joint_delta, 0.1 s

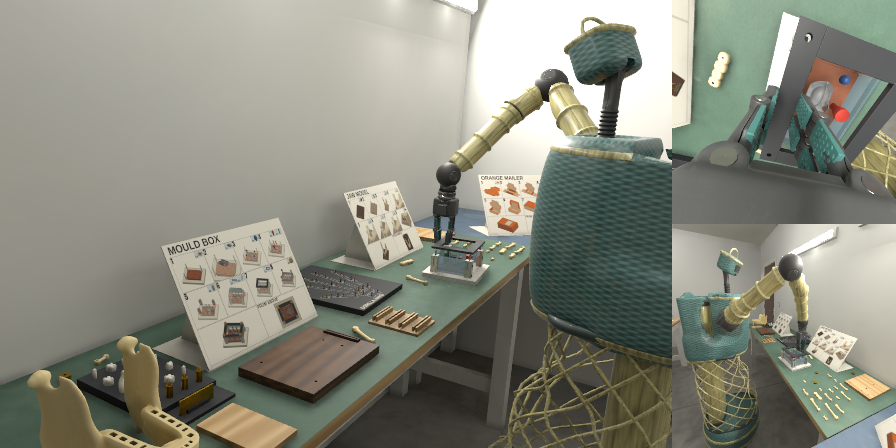R joints 138 33 26 123 -67 -46 134, 614 -214 982, 0 0 -100, -97 -24 0, 26. Torso joints 684. Base. Camera -396 1608 1487, 62 -75 -22, -76 -65 4

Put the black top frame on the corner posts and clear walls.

R496502503496507494488474 B500500500
